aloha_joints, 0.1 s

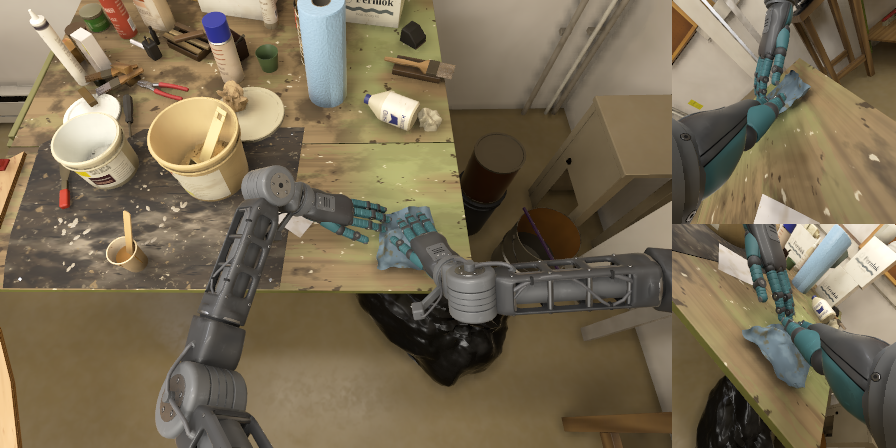R joints 78 13 -101 102 32 -74 82, 492 87 815, 11 -5 -99, 95 31 9, 29, tips 55 104 75, 26 143 97, 4 152 104, -18 145 97. L joints 40 41 -33 78 89 -81 -76, 575 257 811, 10 -8 -99, -2 100 -8, 29, tips 56 -104 74, 27 -143 97, 4 -153 101, -17 -145 98. Torso joints 358. Base. Camera 193 232 1587, 46 4 -89, 1 -100 -4
[0.694, 0.709, -0.576, 1.355, 1.558, -1.408, -1.319, 0.31, 0.056, -0.104, 0.074, 0.027, -0.143, 0.097, 0.004, -0.153, 0.101, -0.017, -0.145, 0.098, 1.354, 0.232, -1.767, 1.776, 0.554, -1.295, 1.435, 0.30, 0.055, 0.104, 0.075, 0.026, 0.143, 0.097, 0.004, 0.152, 0.104, -0.018, 0.145, 0.097, 0.358, 0.000, 0.000, 0.000]

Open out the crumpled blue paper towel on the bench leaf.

[0.671, 0.693, -0.584, 1.324, 1.547, -1.377, -1.356, 0.30, 0.056, -0.104, 0.074, 0.027, -0.143, 0.097, 0.004, -0.153, 0.102, -0.017, -0.144, 0.099, 1.400, 0.314, -1.775, 1.834, 0.592, -1.198, 1.341, 0.30, 0.055, 0.104, 0.075, 0.026, 0.143, 0.097, 0.004, 0.153, 0.102, -0.018, 0.145, 0.097, 0.358, 0.000, 0.000, 0.000]
